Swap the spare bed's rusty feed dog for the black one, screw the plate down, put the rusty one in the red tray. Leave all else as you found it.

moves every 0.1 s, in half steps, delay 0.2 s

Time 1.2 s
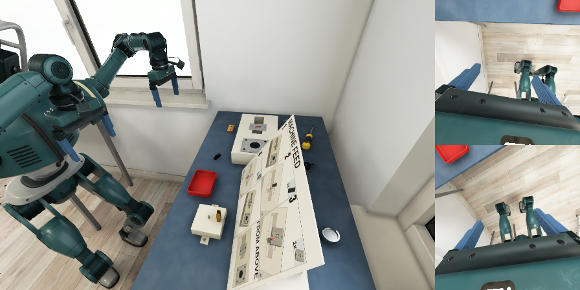C539 R409584358500600500457500410110e374553295 L444589439500600500457500410110e394544494

hold
R500496500 L500496500
R500486500e500486500 L500486500e500486500
R500470500e500470500 L500470500e500470500
R500456500e500458500 L500456500e500458500
R500448500e500452502 L500446500e499452498
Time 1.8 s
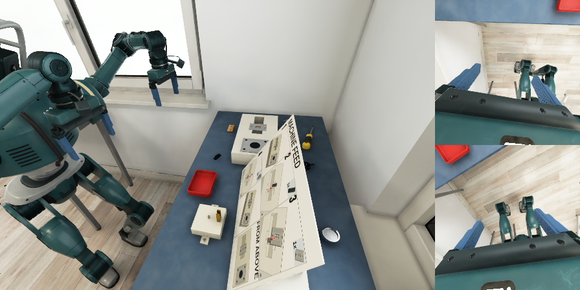C539 R409582358500600500457500410110e374552296 L444587439500600500457500410110e394543494

R500448500e500452502 L500448500e499452498
R500454500e500454500 L500454500e500454500
R500454500e500456500 L500456500e500456500
R500456500e500456500 L500456500e500456500
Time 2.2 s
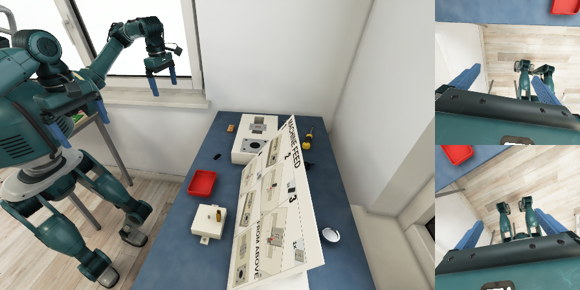C539 R409572358500600500457500410110e374543296 L444576439500600500457500410110e394534494

R500458500e500458500 L500458500e500458500
R500460500e500458500 L500460500e500458500
R500460500e500458500 L500460500e500458500
R500458500e500458500 L500458500e500458500
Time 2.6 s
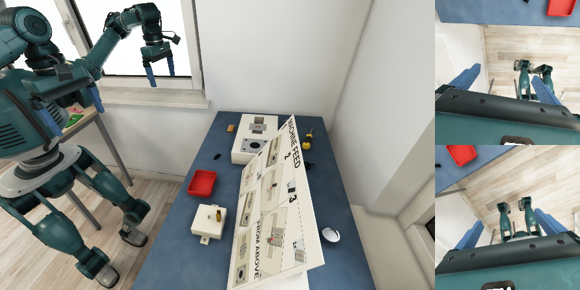C539 R409563358500600500457500410110e374534296 L444567439500600500457500410110e394525494

R500460500e500460498 L500460500e500460500
R500470500e501464496 L500470500e501464502
R500484500e501476496 L500484500e501476504
L500496500
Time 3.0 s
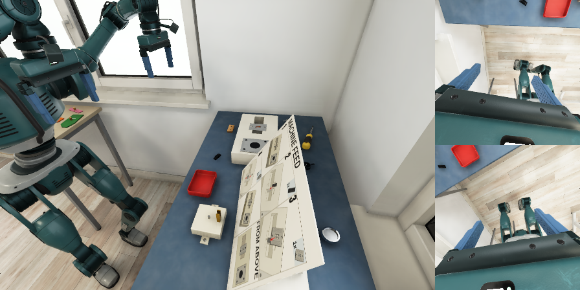C539 R409554358500600500457500410110e374525296 L444559439500600500457500410110e394516494

hold
hold
hold
hold
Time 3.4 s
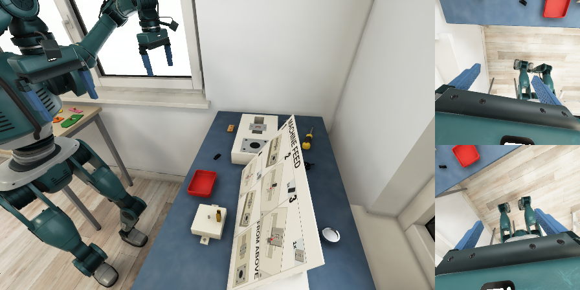C539 R409553358500600500457500410110e374522295 L444558439500600500457500410110e394513494

hold
L499500504500498500500
L499502510498496500500
L498506516496494501500
L496508522496492501500e487518517
L494512523496488501500e485520519
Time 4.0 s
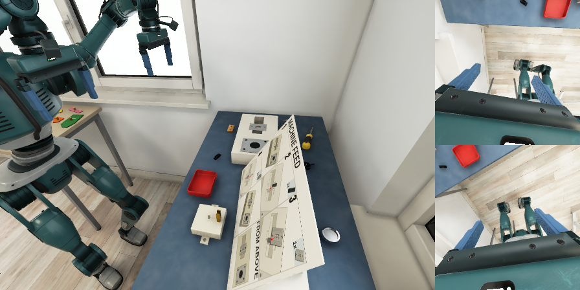C539 R409553358500600500457500410110e374522295 L444558440501600499458500409110e394514495

L494514525493488502500e484528523
L492518525491488504500e487538526
L492522523491488504500
L492528516491488504500
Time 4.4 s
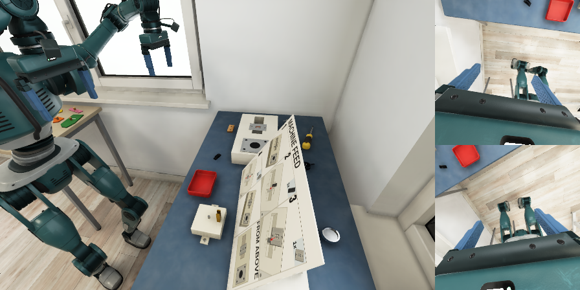C539 R409553358500600500457500410110e374522295 L443560444500600495465495407110e391519499

L491532510490490506500
L491534504490492506500e502556517
L491534494490494506500e509562513
L492534483490496506500e517562506
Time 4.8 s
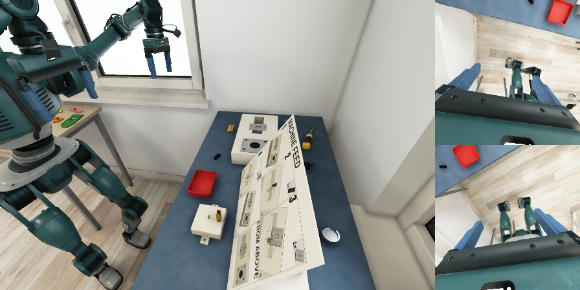C539 R409553358500600500457500410110e374522295 L441566448497599488473487405110e389529504

L492532475492500506500e523558500
L494528467495504505500e531554493
L495526464495506505500e536550489
L496520458497506503500e539542483
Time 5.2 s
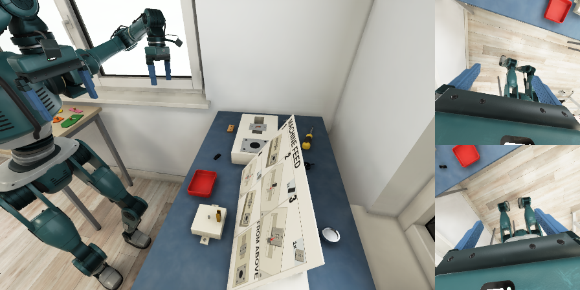C539 R409553358500600500457500410110e374522295 L440573445494598481476480405110e392541506

L495516453500508502500e542536480
Re500496500 L496512451500510500500e541524475
L497508456502512499500e541516475
Re500498502 L497502456505512495500e542508472
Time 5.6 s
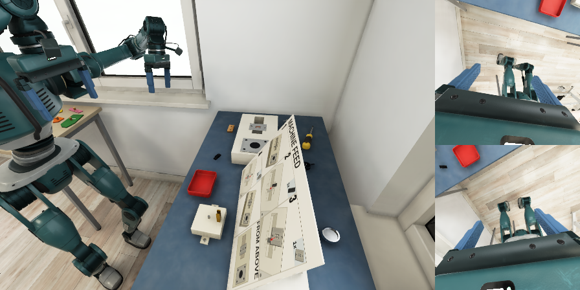C539 R409553358500600500457500410110e374522295 L439577437490597479472477407110e400551503

L496500458507512496500e542502472
Re500500502 L497498464505510495500e533498475
L497496470505508495500e528496478
L498496477506506493500e523494481
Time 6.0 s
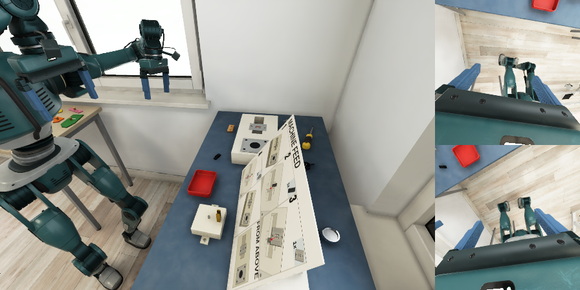C539 R409553358500600500457500410110e374521295 L438578428491598483464481409110e408553497

Re500498500 L497496481505506495500e519492484
L498498485505506495500e514494487
Re502508500 L501498490e511496490
hold
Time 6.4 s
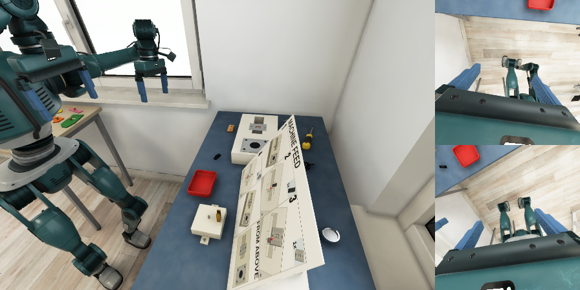C539 R409553358500600500457500410110e374521295 L438578422494599488459486410110e413552493

L500498498
hold
hold
hold
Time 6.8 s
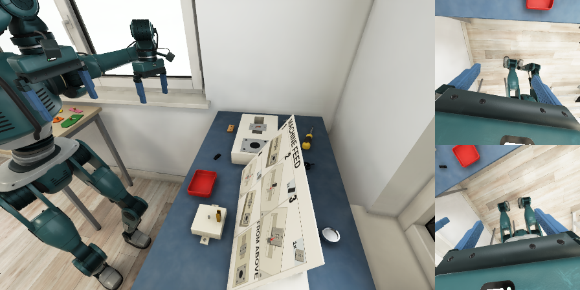C539 R409553358500600500457500410110e374522295 L438577421495599489457488410110e415551492

R496510484500528500497e475476483
R490520468500558500490e453454467
R485526455502584500496e447462457
R482530450502596500500e454482453
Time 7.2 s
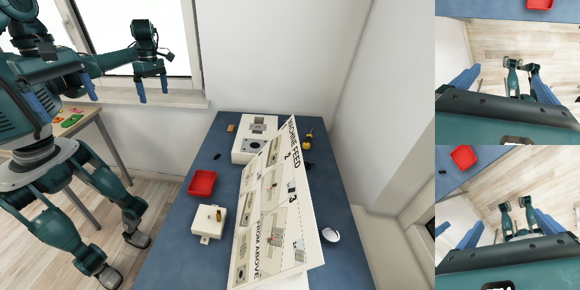C539 R408555356500600500445500416103e372520294 L438577421495599489457488410110e415551492

R483534446502602500496e456496454 L500502500
R483532446502602500492e456496456 L497500495500500500495
R481534446502602500500e453498457 L486498465495500503500
R481532444500602500496e452496461 L474494431488500505493
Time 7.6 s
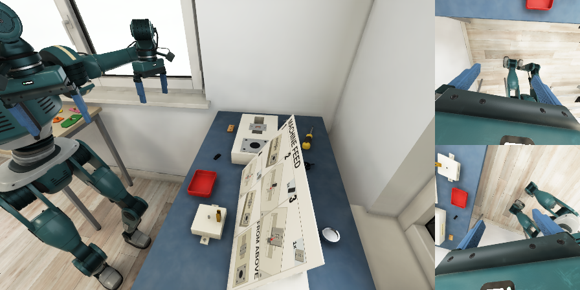C539 R404561345500600501405501470097e362515285 L438577421495599489457488410109e415551492

R483534444500602500500e453498465 L465492402484500506500
R485534445500602500496e453498467 L458488388482500508493
R483534446500602500500 L456488381479500509500
R481534446500602500496 L456490381479500511494
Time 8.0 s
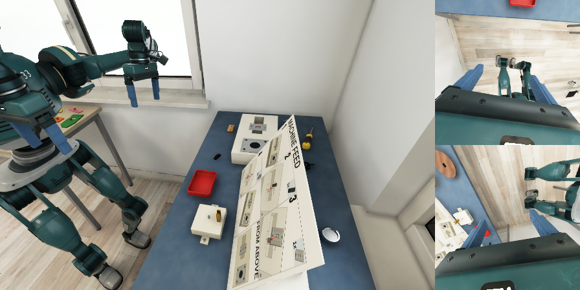C539 R400568334501600501409501541087e352515277 L432576406492598481458479412094e421552486

R483532446500602498500 L456490381479500511500e542500424
R483532444500602498496e472504487 L456490381479500509493e539500421
R483532444500602498500e456500478 L454490381479500509500e533502418
R483532446500604498496e455500480 L454488381479500511494
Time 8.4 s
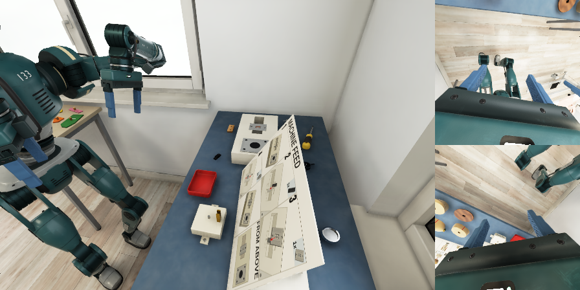C539 R396575323502600500460501591079e343515271 L423574381485593467460464416081e431552470

R481534446500604498500e457504483 L454488381479500511500
R481532446500602500496e461506484 L456486381477500509493
R481532444498602500500e462508486 L454488381477500509500
R481532444498602500496e464508487 L454488381479500509494
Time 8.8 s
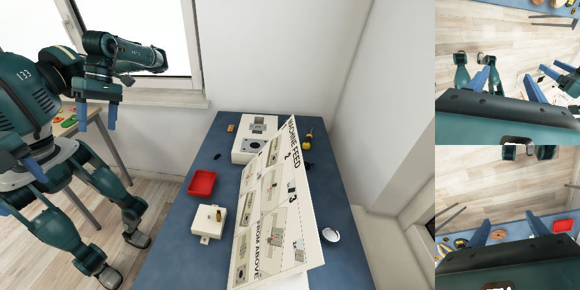C539 R392582312503600499532500595071e334516267 L413571357478586455463450422068e437553452

R481532444498602500500 L454488381479498509500
R481532446500602500495e470528480 L456488383479498509496
R481532446498602500500e471534478 L464490400482500508500
R481534446498604500496e471544478 L475492421484500506500
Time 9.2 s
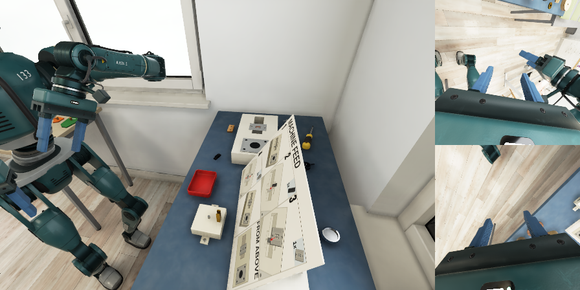C539 R389589300501600496587501549063e327518264 L403569332473577443467437430055e439554433

R481534446498602500500e472540480 L487494455
R480532447498600500500e472546480
R485526455498586500500e477534486
R489522464500568502500
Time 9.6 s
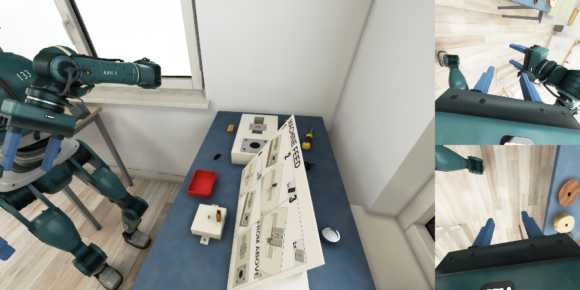C539 R385596289499600496598500478058e320526259 L398567319470571437469430436055e438556420

R495512480500538500500
R498504493500514500503
hold
R500498500500500500495
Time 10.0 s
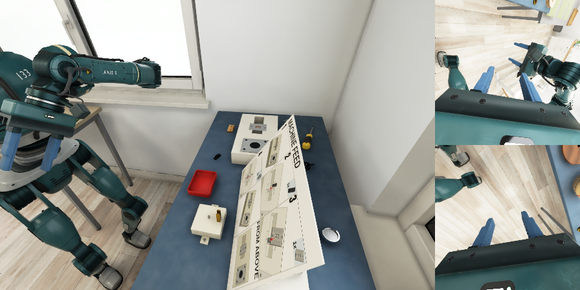C539 R383599283497600496581500441059e316531257 L399567319470571436469430436055e438555420

hold
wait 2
E493501
E474504
E444510
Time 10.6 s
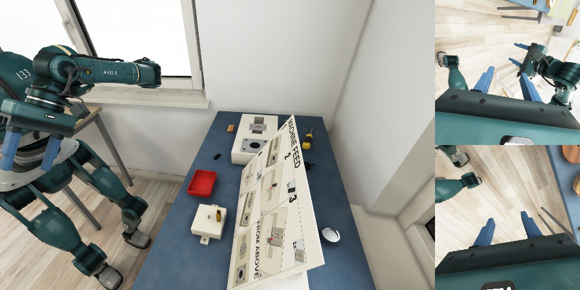C539 R383599283497600496581500441056e316531257 L399567319470571436469430436055e438555420

E410515
E380521
E357524
E344527
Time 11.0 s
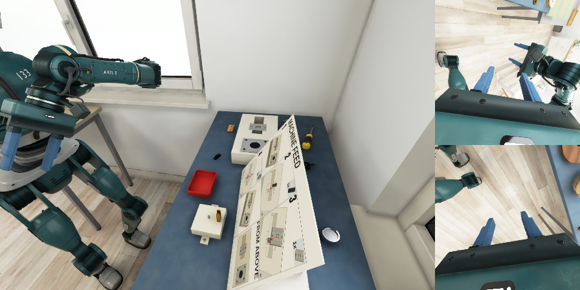C539 R383599283497600496581500441056e316531257 L399567319470571436469430436055e438555420

E342527
E350526
E369522
E396518
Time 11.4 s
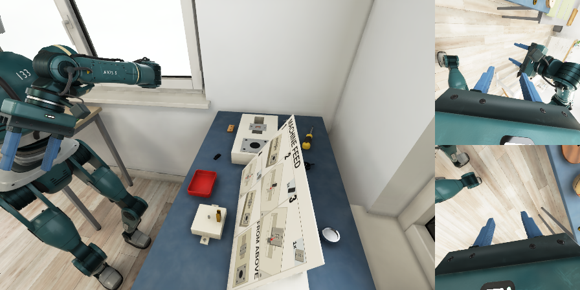C539 R383599283497600496581500441056e316531257 L399567319470571436469430436055e438555420

E431512
hold
hold
hold
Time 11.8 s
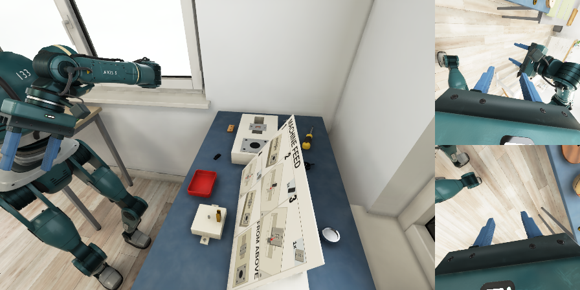C539 R383599283497600496581500441056e316531257 L399567319470571436469430436055e438555420

hold
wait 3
B501500502
B502500507
B505500514
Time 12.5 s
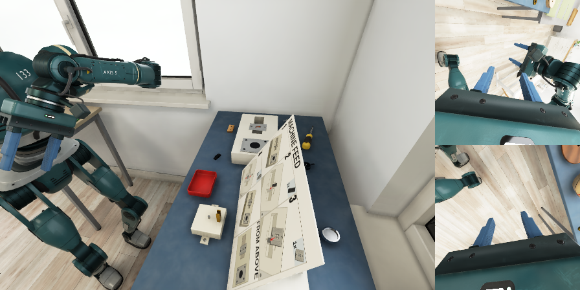C539 R383599283497600496581500441056e316531257 L399567319470571436469430436055e438555420

B508500521
B511501528
B513501535
B515501542
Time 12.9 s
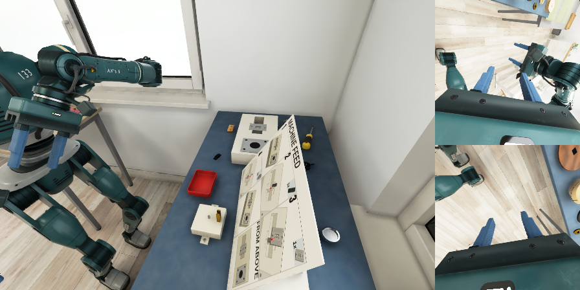C539 R389599284497600496583500444056e322531256 L402567321473571435471430435055e438555423

B517501548
B520501554
B522501560
B524502565
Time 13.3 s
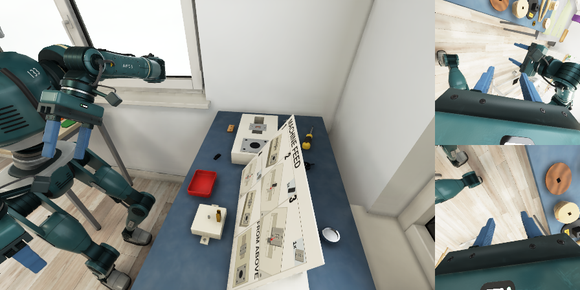C539 R406599290498600496589500454056e343531254 L416567328480571432479430432055e439555434

B525502570
B527502574
B528502578
B529503581
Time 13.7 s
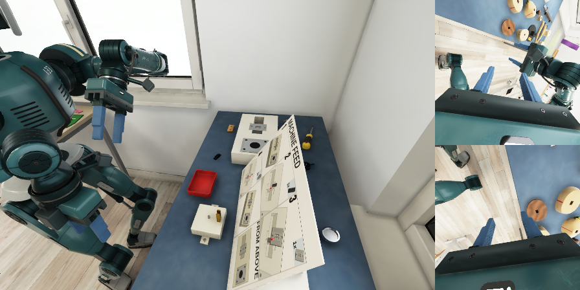C539 R432599303498600496596500471056e377531257 L435567342493571430492430429055e438555451

B530503584
B531503586
B532503587
B532503588
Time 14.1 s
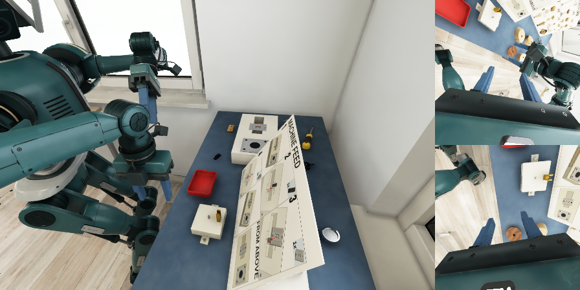C539 R460599327499600495600500494056e418531268 L454567365509571430508430429055e432555471

B532503589
B532503589
B532503588
L500500500 B531503586
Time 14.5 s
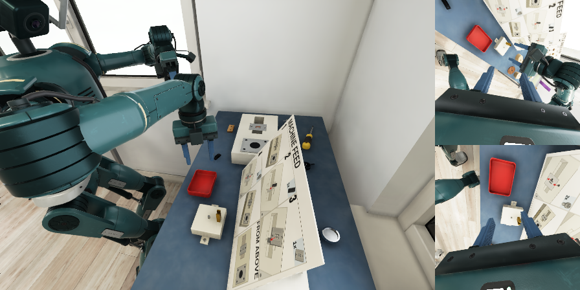C539 R485599359500600495598501519056e458531292 L468567394527571435526430434055e421555491

B530503584
B530503582
B529503579
B527502575
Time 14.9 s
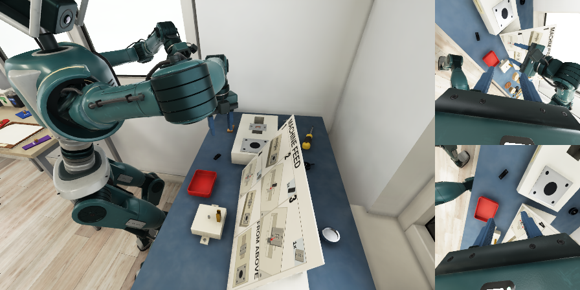C539 R499599395502600495590501543056e490531323 L475567426542571444542430442055e405555508

B525502571
B524502566
B522502561
B520501555
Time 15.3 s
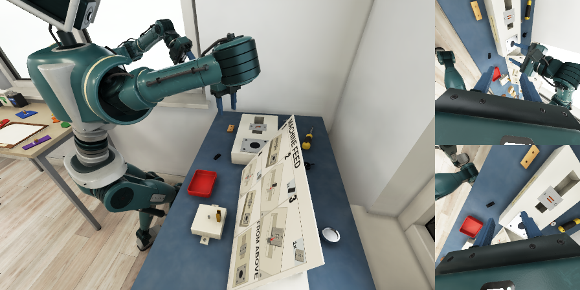C539 R505599429503600496579501562056e511531357 L474567454553571454553430453055e388555519

B518501550
B516501543
B513501537
B511500530
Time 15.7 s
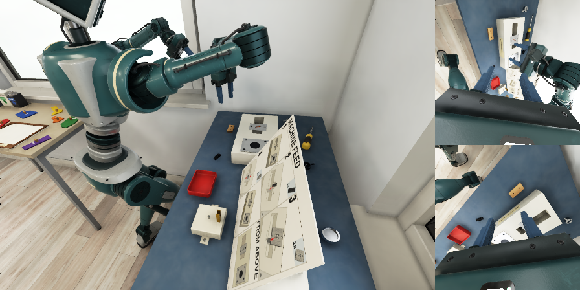C539 R504599455503600496568500574056e522531385 L470567474560571463560430462055e373555524

B508500523
B506500515
B503500508
hold
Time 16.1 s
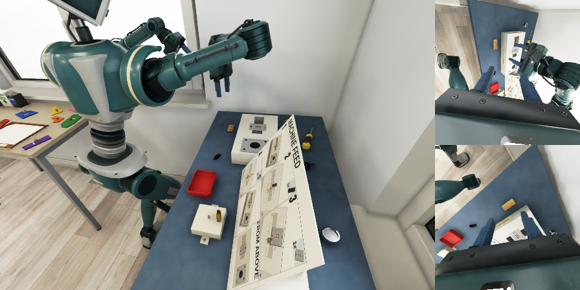C539 R501599470504600497561500580056e526531402 L466567485563571469563430468055e365555526

hold
hold
hold
hold
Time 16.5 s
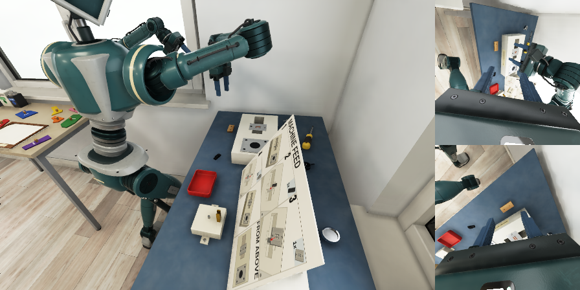C539 R501599472504600497559500580056e526531404 L465567487564571470564430469055e364555526

B502498500
B507491498
B512484497
B515481496
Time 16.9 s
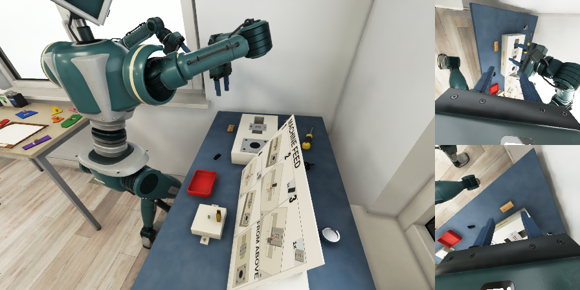C539 R501599472504600497559500580056e527531404 L465567487564571470564430469055e364555527

B512484497
hold
hold
hold
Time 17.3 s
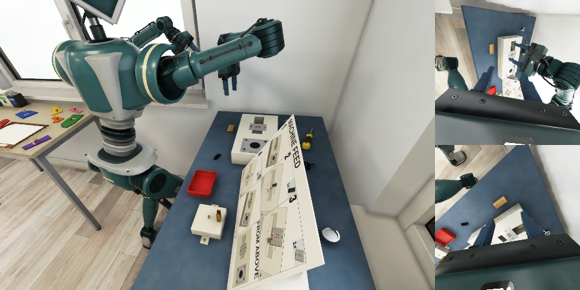C539 R511599472503600497560501580056e535531405 L475568488563571469564430468055e374555529

hold
hold
hold
hold
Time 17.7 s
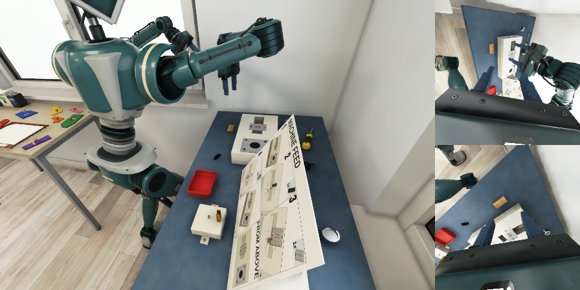C539 R510599472504600497560500580056e535531404 L475567488563571469563430468055e374555528

R527506487500514500500
R558512473500528500500
R582520461500540500500e508544439
R593522453500546500500
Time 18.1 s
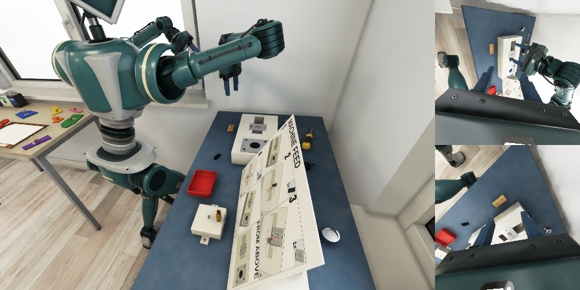C539 R514600471503600497565500576056e535532403 L474567488563571469563430468055e374555528

R598524451500550500500
R600524452498548499500
R598524451498548499500
R598524451499548497500
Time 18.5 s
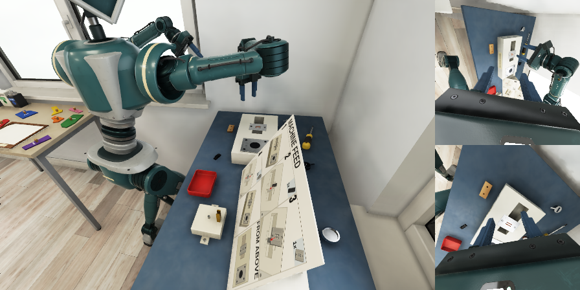C539 R533604462502600496586501551056e536541390 L475567488563571469563430468055e374555528

R598524451501548498500
R600524452500550500503
R598524453500550500500
R598522453498548499497
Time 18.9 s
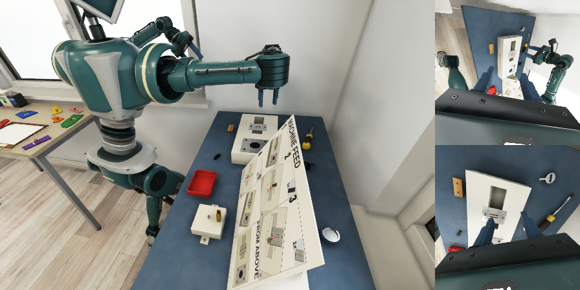C539 R554609451500600495598501518056e535546382 L475567488563571469563430468055e374555529

R598520451499548497500
R599520454499548497500
R598522453501548498500
R594528455501546498500
